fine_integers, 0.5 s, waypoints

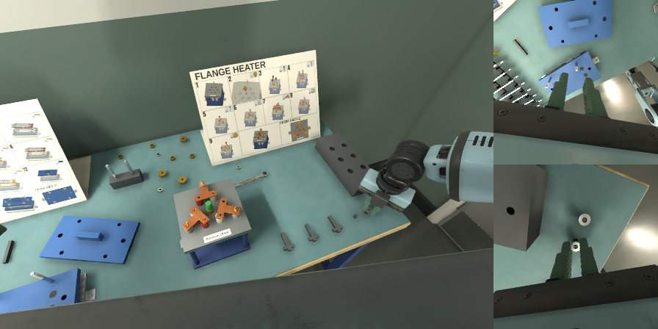R 401 -395 26, 0 -1 -100, -73 -69 1, 14. L 339 398 251, 0 0 -100, -53 -85 0, 25. Base. Head -7 50. Camera 122 -9 613, 63 -8 -77, -12 -99 0
40051,-39535,2624,28776,-12365,113,1386,33946,39796,25060,30181,-8622,13,2485,0,0,0,-1214,8785

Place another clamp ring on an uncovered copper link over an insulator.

39627,-34856,12649,28772,-12372,107,0,33907,39796,25104,30182,-8622,21,2484,1,-2,1,-1216,8782
